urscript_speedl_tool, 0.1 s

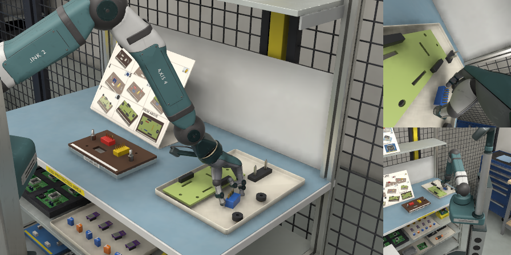R 115 731 1141, 18 95 -26, 75 3 66, 36, tips 15 12 125, 15 83 125, 6 43 74. Base. Camera 1608, 1 42 91, 100 -1 0

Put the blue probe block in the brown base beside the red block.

speedl(in_tool([-0.003, 0.004, 0.002, 0.16, 0.46, 0.51]), a=5)
rq_move(157)
set_thumb([0.000, 0.000, 0.000])
set_index([0.000, 0.000, 0.000])
set_middle([0.000, 0.000, 0.000])
set_base([0.000, 0.000, 0.00])
